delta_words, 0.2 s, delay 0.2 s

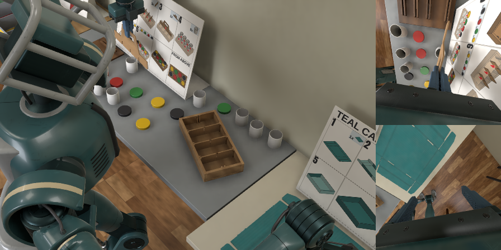R 201 861 399, 0 100 0, 8 0 -100, 110. L -196 947 1328, 0 100 1, 81 0 58, 2. Base. Camera 1124, 1 73 69, 100 -1 0

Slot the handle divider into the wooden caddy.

R right 0 L right 52 down 1 near 74 cw 4 close 2 B500500500
